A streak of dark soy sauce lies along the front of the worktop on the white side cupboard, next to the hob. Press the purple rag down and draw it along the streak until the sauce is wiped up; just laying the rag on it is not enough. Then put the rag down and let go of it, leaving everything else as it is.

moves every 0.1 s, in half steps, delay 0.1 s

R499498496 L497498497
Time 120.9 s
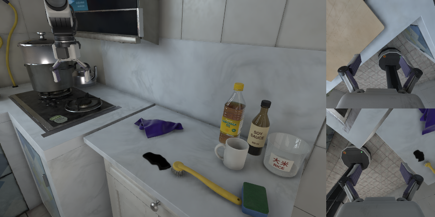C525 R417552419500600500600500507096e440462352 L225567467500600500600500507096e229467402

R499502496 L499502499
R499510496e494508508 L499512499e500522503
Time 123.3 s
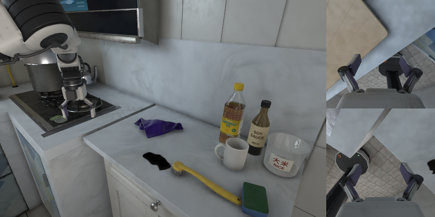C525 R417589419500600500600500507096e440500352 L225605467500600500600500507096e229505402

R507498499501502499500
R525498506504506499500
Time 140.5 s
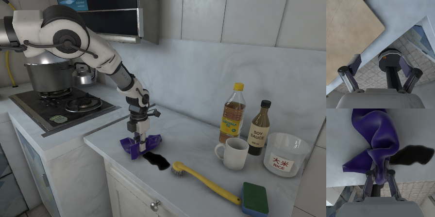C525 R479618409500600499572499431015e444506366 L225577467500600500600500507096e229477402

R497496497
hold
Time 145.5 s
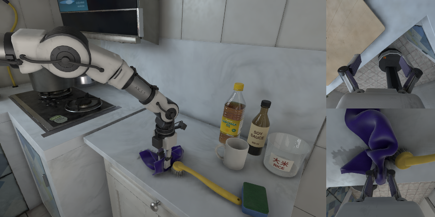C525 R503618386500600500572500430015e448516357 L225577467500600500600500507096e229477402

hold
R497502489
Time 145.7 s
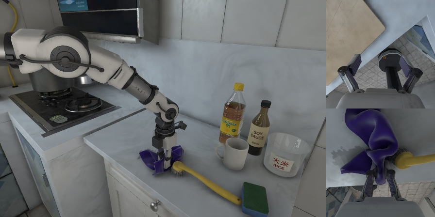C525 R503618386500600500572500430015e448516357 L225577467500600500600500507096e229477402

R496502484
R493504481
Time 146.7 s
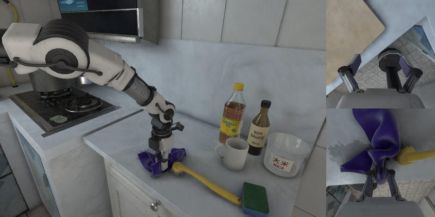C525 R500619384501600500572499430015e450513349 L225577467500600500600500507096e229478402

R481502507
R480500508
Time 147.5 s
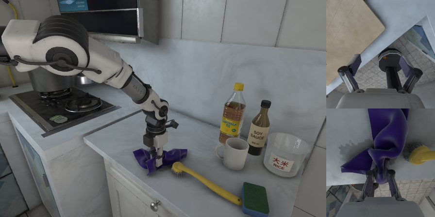C525 R495619389501600500572499430015e450512350 L225577467500600500600500507096e229478402

R478500512
R478502512
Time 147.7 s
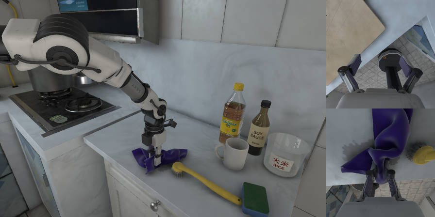C525 R493619390500600500572499430015e450511351 L225577467500600500600500507096e229478402

R477502511
R476500512
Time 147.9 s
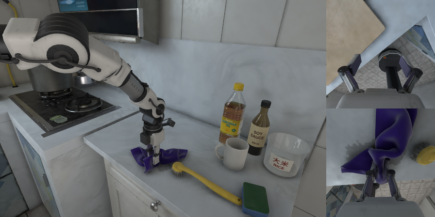C525 R492619392501600500572499430015e450511352 L225577467500600500600500507096e229478402

R476500512
R477502514
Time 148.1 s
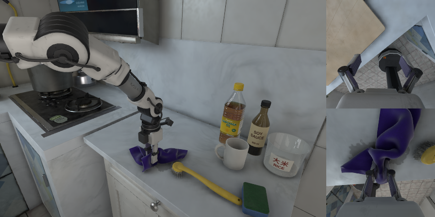C525 R490619393501600500572499430015e449510352 L225577467500600500600500507096e229478402

R477502514
R476500515
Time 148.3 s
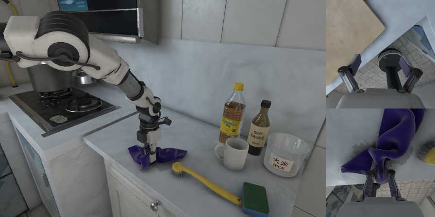C525 R489619395501600500572499430015e449510354 L225577467500600500600500507096e229478402

R476500512
R477502514
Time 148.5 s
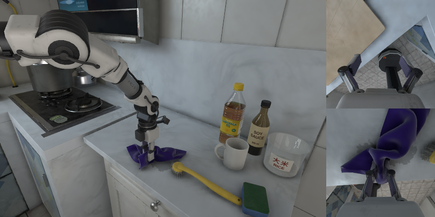C525 R487619397501600500572499430015e449509354 L225577467500600500600500507096e229478402

R477502514
R476500515
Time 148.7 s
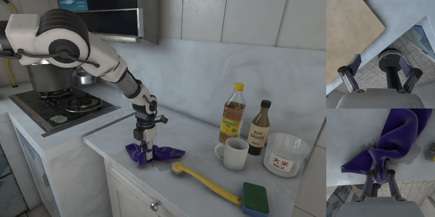C525 R485619398501600500572499430015e448509356 L225577467500600500600500507096e229478402

R476500515
R477502514
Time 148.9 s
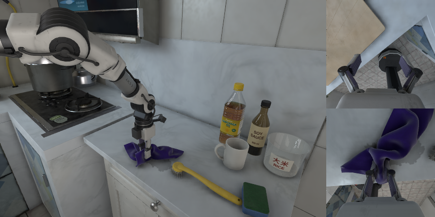C525 R483619400501600500572499430015e448508357 L225577467500600500600500507096e229478402

R477502514
R476500512
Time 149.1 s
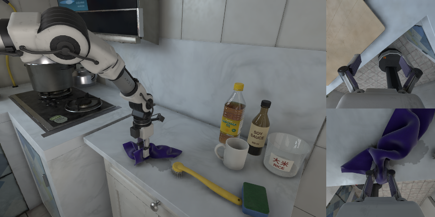C525 R481619402501600500572499430015e447507359 L225577467500600500600500507096e229478402

R477502511
R478502512
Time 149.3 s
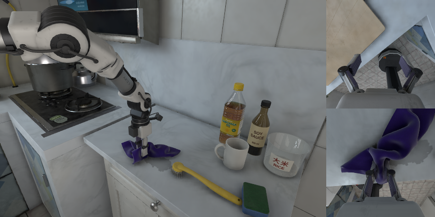C525 R480619403501600500572499430015e447507360 L225577467500600500600500507096e229478402

R478502512
R478502512
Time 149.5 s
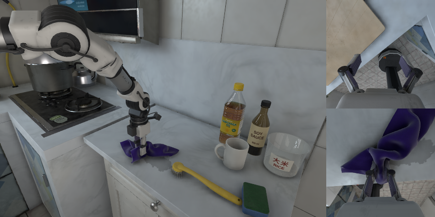C525 R478619405501600500572499430015e446506362 L225577467500600500600500507096e229478402

R480502511
R480502511
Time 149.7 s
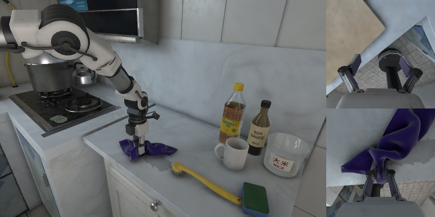C525 R477619406501600500572499430015e445506363 L225577467500600500600500507096e229478402

R480502511
R481502509
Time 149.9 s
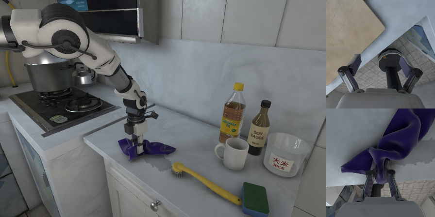C525 R476619407501600500572499430015e445506364 L225577467500600500600500507096e229478402

R481502509
R481502509
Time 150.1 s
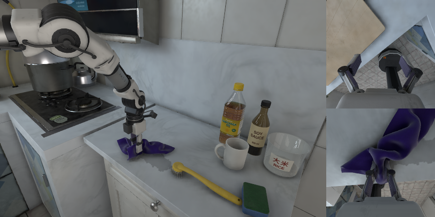C525 R474619409501600500572499430015e444505365 L225577467500600500600500507096e229478402

R483502508
R484502507
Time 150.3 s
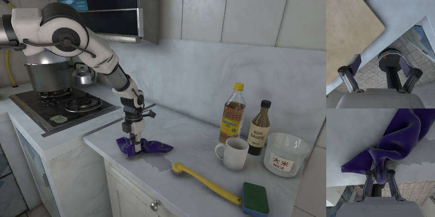C525 R473619410500600500572499430015e443505366 L225577467500600500600500507096e229478402

R484502507
R486502505
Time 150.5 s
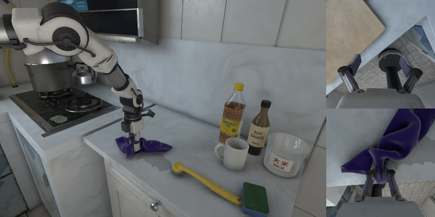C525 R472619411500600500572500430015e443505367 L225577467500600500600500507096e229477402

R486502505
R490502504
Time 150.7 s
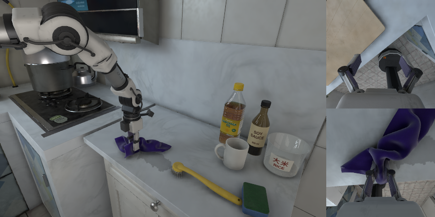C525 R471619412500600500572500430015e442505368 L225577467500600500600500507096e229477402

hold
hold
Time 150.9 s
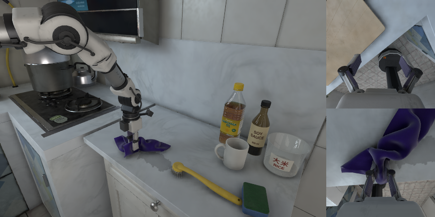C525 R471619412500600500572499430015e442504369 L225577467500600500600500507096e229477402

hold
hold
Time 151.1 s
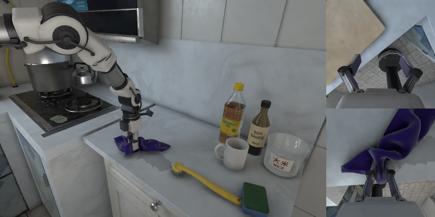C525 R471619412500600500572500430015e442504369 L225577467500600500600500507096e229477402

hold
hold
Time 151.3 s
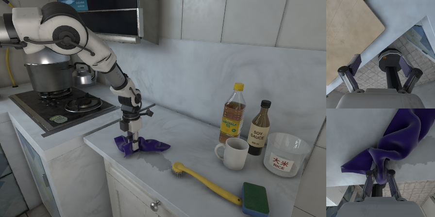C525 R471619412500600500572500430015e442504369 L225577467500600500600500507096e229477402

hold
hold
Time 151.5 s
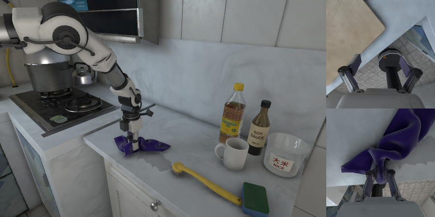C525 R471619412500600500572500430015e442504369 L225577467500600500600500507096e229477402

hold
hold
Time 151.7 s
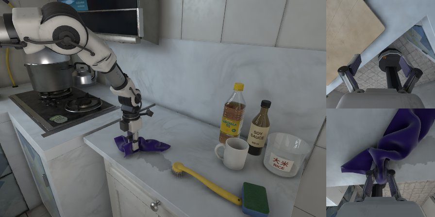C525 R471619412500600500572500430015e442504369 L225577467500600500600500507096e229477402

hold
hold
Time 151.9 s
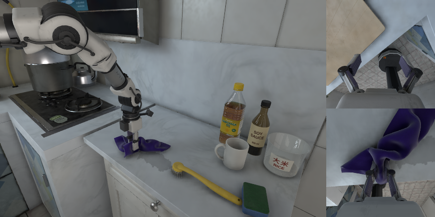C525 R471619412500600500572500430015e442504369 L225577467500600500600500507096e229477402

hold
hold
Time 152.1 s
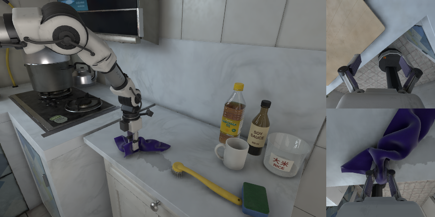C525 R471619412500600500572500430015e442504369 L225577467500600500600500507096e229477402

hold
hold
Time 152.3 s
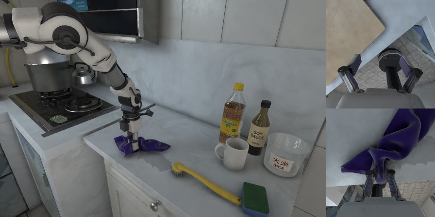C525 R471619412500600500572500430015e442504369 L225577467500600500600500507096e229477402

hold
hold
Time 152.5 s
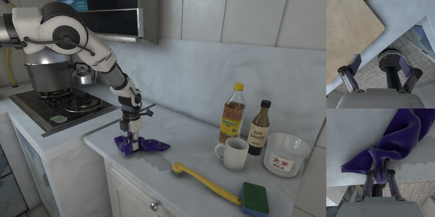C525 R471619412500600500572500430015e442504369 L225577467500600500600500507096e229477402

hold
hold
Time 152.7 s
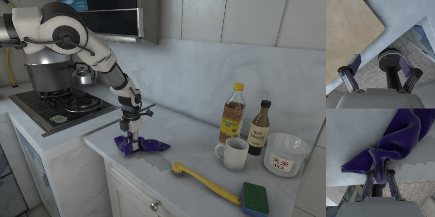C525 R471619412500600500572500430015e442504369 L225577467500600500600500507096e229477402

hold
hold
